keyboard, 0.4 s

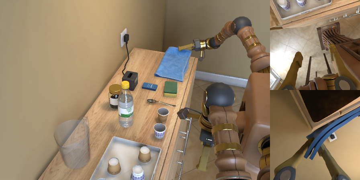R 287 753 1435, -96 25 9, -24 -66 -71, 5. L 204 593 486, 0 100 0, 32 0 95, 80. Camera 789, 0 60 80, 100 0 0

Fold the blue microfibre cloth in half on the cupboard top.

R> a2 r9 s6 i15 l5 z2
